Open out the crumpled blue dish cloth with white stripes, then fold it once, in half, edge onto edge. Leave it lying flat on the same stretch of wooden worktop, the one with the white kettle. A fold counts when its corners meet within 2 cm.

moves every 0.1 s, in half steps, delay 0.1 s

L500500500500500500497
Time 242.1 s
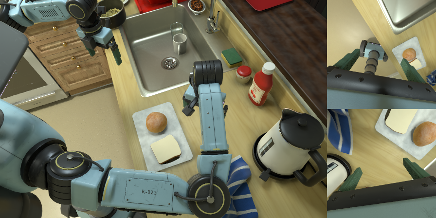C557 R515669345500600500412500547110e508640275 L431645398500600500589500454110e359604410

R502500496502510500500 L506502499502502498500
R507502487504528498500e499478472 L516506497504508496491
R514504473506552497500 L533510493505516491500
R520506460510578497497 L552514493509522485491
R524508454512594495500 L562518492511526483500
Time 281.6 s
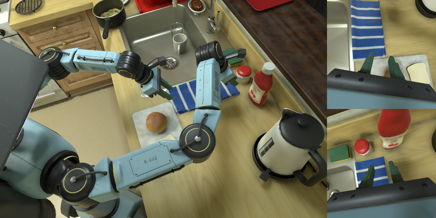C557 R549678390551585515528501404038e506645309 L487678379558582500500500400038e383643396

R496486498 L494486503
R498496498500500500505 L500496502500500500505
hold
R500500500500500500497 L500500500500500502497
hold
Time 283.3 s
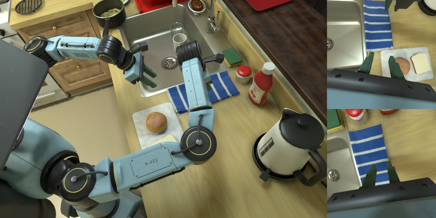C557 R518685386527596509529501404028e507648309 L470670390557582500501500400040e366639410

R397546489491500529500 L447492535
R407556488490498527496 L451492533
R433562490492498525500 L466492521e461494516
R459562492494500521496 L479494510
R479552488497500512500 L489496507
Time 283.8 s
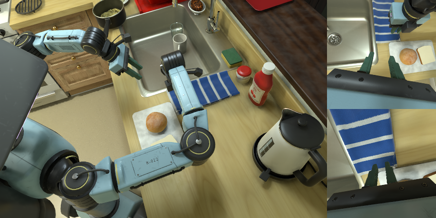C557 R496698384506600502530500405020e506654310 L458668398557582500500500400040e356639415

R491534485498500504496 L493496507
R500516478
R507504471500500500497
R511500467
R509500469
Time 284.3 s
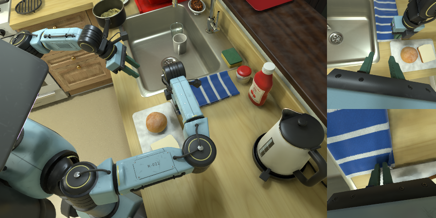C557 R494706378500600500530500404008e508657304 L457667399557582500500500400040e354638416

R508504475
R506506481
R503510488
R501510494
R500506498
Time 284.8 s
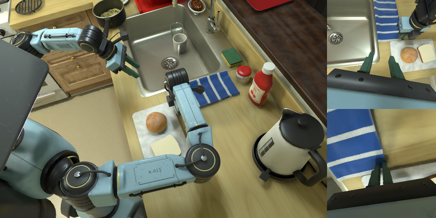C557 R495708372500600500530500404008e508658299 L457667399557582500500500400040e354638416

hold
hold
R500494500
R502480498500500500504
R504458500
R508438497500500500515
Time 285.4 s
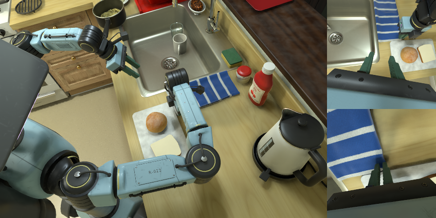C557 R495706372500600500530500404012e509657299 L457668399557582500500500400040e354638416

R519426488e503466494
R530422479500500502517
R538422472
R539426470500500500515
R538430472
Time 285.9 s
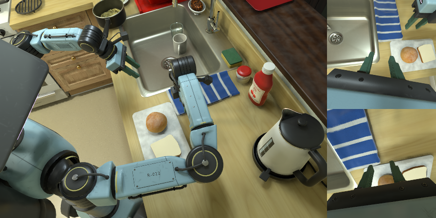C557 R501686368499600501530501404043e509649296 L457667399557582500500500400040e354638416

R532438475498500500504e501472484
R522456482e499470490
R515474489e499480492 L500500500
R507488493
hold
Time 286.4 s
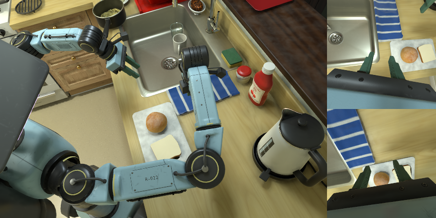C557 R509671362500600500530500404060e509642292 L457667399557582500500500400040e354638416

hold
hold
hold
hold
hold
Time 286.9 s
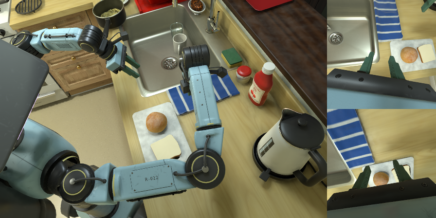C557 R509671361500600500530500404060e510642292 L457667399557582500500500400040e354638416

hold
hold
hold
hold
hold
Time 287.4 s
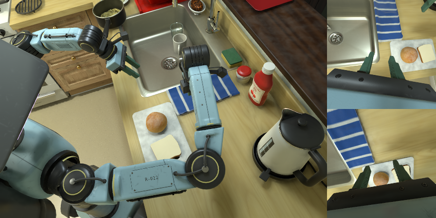C557 R509671362500600500530500404060e510642292 L457667399557582500500500400040e354638416

done
